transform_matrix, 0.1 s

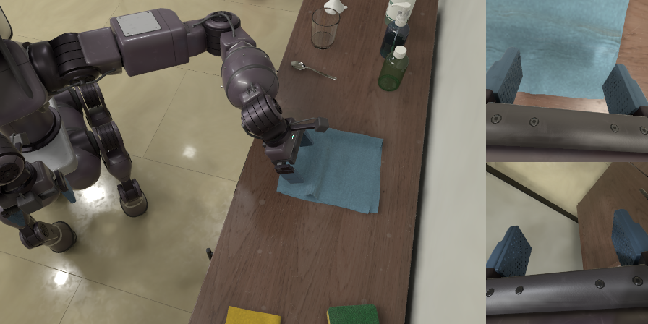R 587 75 955, 0 0 -100, 0 100 0, 94. L 701 616 854, 36 39 -85, 71 -70 -2, 94. Camera 1108 295 1691, -48 20 -85, 47 88 -5
right matrix: -1.000 0.002 0.001 0.587 0.002 1.000 0.003 0.075 -0.001 0.003 -1.000 0.955; gripper: 0.094
left matrix: 0.604 0.712 0.359 0.701 0.595 -0.702 0.391 0.616 0.530 -0.023 -0.847 0.854; gripper: 0.094

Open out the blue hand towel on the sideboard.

left matrix: 0.626 0.711 0.322 0.713 0.616 -0.703 0.355 0.628 0.479 -0.024 -0.878 0.832
